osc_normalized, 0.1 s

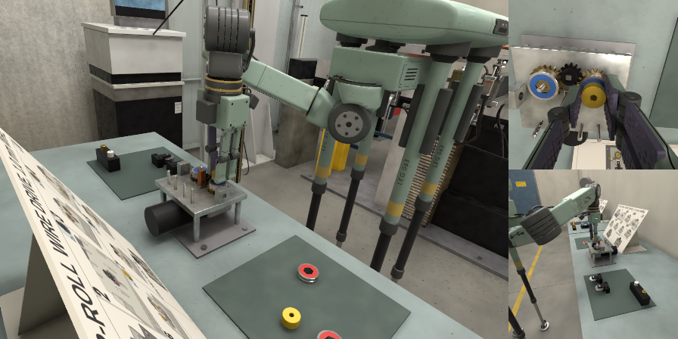R 650 8 128, 0 -1 -100, -14 99 -1, 25. Base. Camera 958 460 390, -60 -68 -43, -77 63 9

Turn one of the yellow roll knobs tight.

[0.000, 0.000, 0.000, -0.002, 0.000, -0.090, 0.79, 0.000, 0.000, 0.000]
